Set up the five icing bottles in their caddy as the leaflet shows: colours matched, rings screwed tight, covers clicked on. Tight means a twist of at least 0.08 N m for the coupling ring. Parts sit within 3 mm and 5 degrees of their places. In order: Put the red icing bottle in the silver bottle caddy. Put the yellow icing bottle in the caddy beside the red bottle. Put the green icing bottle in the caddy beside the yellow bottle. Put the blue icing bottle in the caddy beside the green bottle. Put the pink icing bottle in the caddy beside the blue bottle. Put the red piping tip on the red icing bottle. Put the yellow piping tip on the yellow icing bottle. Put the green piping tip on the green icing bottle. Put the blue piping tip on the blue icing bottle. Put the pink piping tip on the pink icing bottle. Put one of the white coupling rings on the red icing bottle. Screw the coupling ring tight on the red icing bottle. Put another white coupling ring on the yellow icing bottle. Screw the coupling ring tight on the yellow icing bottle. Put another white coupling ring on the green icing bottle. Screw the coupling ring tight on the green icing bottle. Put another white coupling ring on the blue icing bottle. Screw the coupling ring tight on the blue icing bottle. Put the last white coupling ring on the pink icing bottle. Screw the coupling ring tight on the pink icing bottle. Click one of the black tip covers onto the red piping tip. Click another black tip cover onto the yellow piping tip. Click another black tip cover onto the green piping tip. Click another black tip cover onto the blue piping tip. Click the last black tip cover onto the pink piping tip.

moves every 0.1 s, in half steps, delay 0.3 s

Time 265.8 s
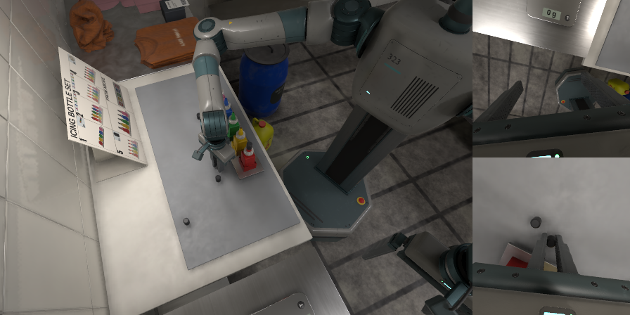C561 R486715360500600500430500571018e481639445 L585647261500600500431500572128e660615241

R508428507
R512392512
R521364521e491436513
R533350533
R548350546
R562358561
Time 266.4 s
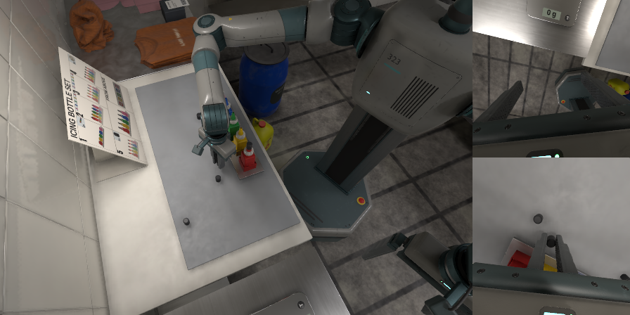C561 R487706361500600500430500571019e480635446 L585647261500600500431500572128e660615241

R571380571
R579410578
R571454571
R553498552
R532522531
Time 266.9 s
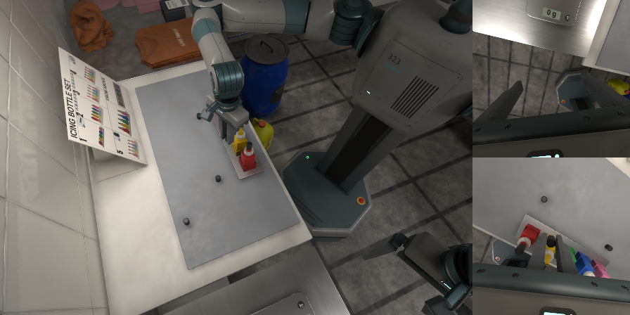C561 R496677370499600499430500571019e479622453 L585647261500600500431500572128e660615241

R516522515
hold
hold
hold
hold
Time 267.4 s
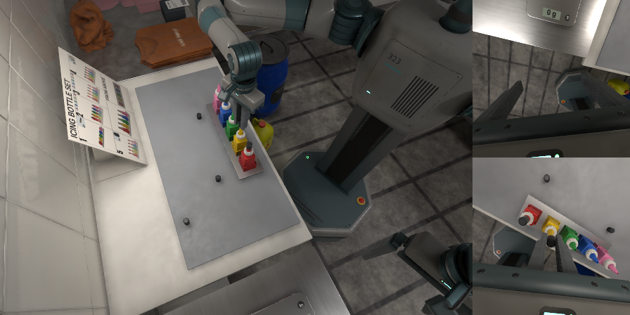C561 R506674380500600500430500571019e481621460 L585647261500600500431500572128e660615241

R502514499
R500528496
R500536496e499510498
R501534497e500512500
R502528499e500510504
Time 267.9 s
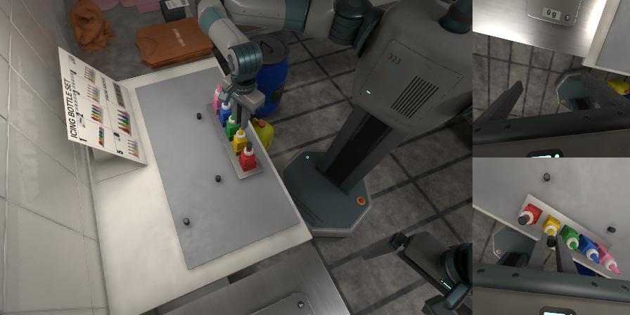C561 R506675380500600500430500571019e481621460 L585647261500600500431500572128e660615241

R503522501
R503514501
R501506502
hold
hold
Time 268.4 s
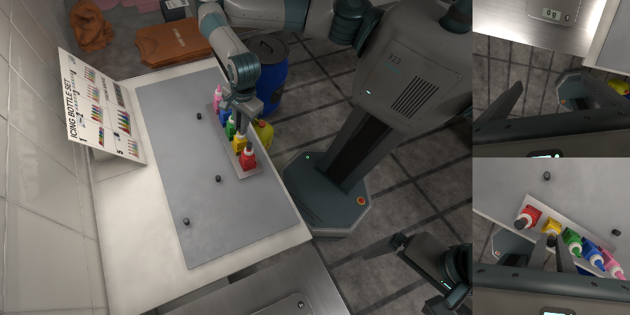C561 R506682379500600500430500571019e481623460 L585647261500600500431500572128e660615241

R501498502
hold
hold
hold
hold
hold
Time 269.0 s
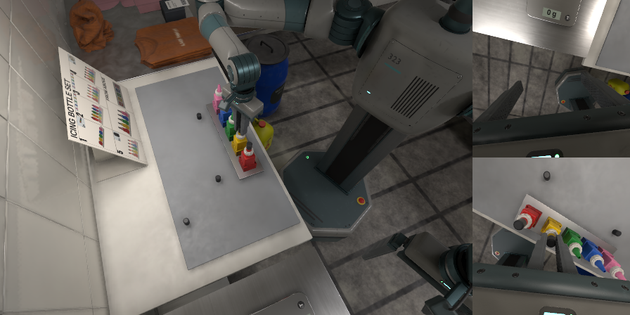C561 R505682379500600500430500571019e481623460 L585647260500600500431500572128e660615241

hold
hold
R503498501500500500519
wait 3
R503494501
R503474501
R501454497
R493434486
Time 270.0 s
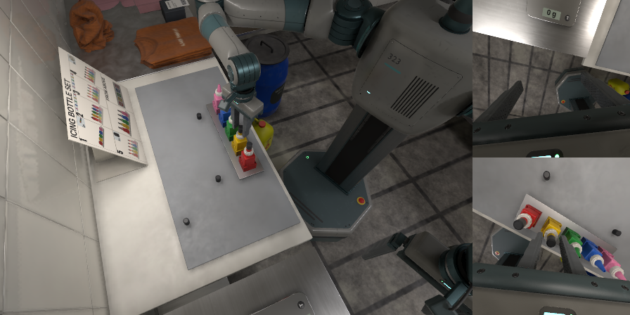C561 R506682379500600500430500571038e481623460 L585647261500600500431500572128e660615241

R483434468
R465460439
R450498417
R441540404
R441572402
